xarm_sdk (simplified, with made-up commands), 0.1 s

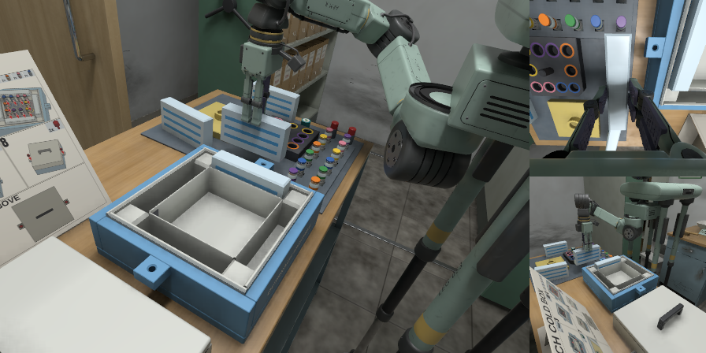R 571 -11 959, 0 0 -100, -2 100 0, 33. Base. Camera 281 576 1260, 31 -75 -58, -87 -47 13
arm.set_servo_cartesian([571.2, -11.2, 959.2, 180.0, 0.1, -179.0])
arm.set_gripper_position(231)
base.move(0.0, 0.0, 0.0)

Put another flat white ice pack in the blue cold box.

arm.set_servo_cartesian([561.9, 31.9, 1000.2, 180.0, 0.1, -179.0])
arm.set_gripper_position(162)
base.move(0.0, 0.1, 0.0)
